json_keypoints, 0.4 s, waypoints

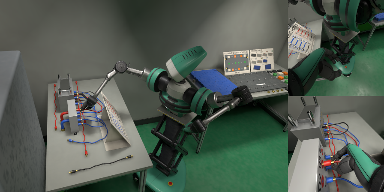R 486 -593 973, 43 -40 -81, -83 -53 -17, 9, tips 15 32 125, 24 55 127, 7 57 126, -10 40 63, -22 39 58. L 254 291 1143, -35 20 -92, 32 94 9, 29, tips 15 -25 124, 24 -69 125, 7 -68 125, -10 -40 66, -21 -39 60. Base. Camera 1271 643 2093, -66 -51 -56, -65 76 8
{"right": {"points": [434.8, -545.4, 1070.5, 498.0, -585.7, 975.6, 473.8, -601.3, 970.6], "thumb": [14.5, 31.5, 124.6], "index": [24.4, 54.8, 127.0], "middle": [6.8, 56.7, 125.6], "ring": [-9.6, 40.4, 63.1], "little": [-21.5, 39.3, 57.7]}, "left": {"points": [295.5, 266.4, 1252.4, 261.6, 313.8, 1144.7, 245.8, 267.8, 1140.5], "thumb": [15.2, -24.9, 124.2], "index": [24.1, -68.8, 124.8], "middle": [6.5, -68.4, 125.3], "ring": [-9.9, -40.1, 66.2], "little": [-21.2, -38.9, 59.9]}, "base": [0.0, 0.0, 0.000]}

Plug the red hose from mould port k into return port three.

{"right": {"points": [434.5, -545.2, 1069.4, 501.4, -583.3, 975.2, 469.3, -603.8, 968.7], "thumb": [14.9, 30.8, 124.5], "index": [23.3, 64.0, 125.1], "middle": [6.3, 64.2, 125.2], "ring": [-9.6, 40.7, 65.7], "little": [-21.4, 39.2, 59.2]}, "left": {"points": [295.3, 266.6, 1252.6, 261.5, 314.1, 1144.8, 245.6, 267.7, 1140.6], "thumb": [15.2, -24.7, 124.2], "index": [24.3, -68.6, 124.9], "middle": [6.5, -69.1, 125.4], "ring": [-10.0, -40.1, 66.3], "little": [-21.0, -39.5, 59.3]}, "base": [-0.3, 0.3, -0.001]}
